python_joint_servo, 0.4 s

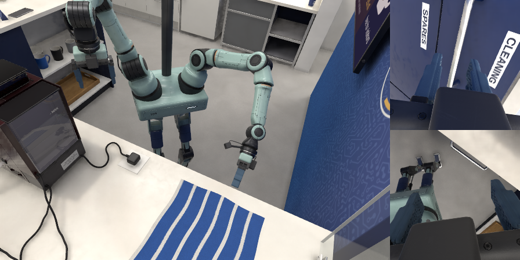R joints 7 -12 2 91 -19 95 -9, 258 -335 1204, 0 0 -100, 0 -100 0, 94. L joints 24 52 28 87 46 11 -19, 604 98 877, 59 -57 -57, 41 -40 82, 36. Torso joints 340. Camera 1025 -296 1728, -63 28 -72, 33 94 8
right.servo_j([0.129, -0.210, 0.037, 1.585, -0.335, 1.654, -0.153])
right.gripper.move(0.094)
left.servo_j([0.427, 0.912, 0.481, 1.523, 0.795, 0.200, -0.337])
left.gripper.move(0.036)
torso.move(0.340)

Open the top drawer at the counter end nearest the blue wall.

left.servo_j([0.284, 1.063, 0.388, 1.309, 0.780, 0.222, -0.274])
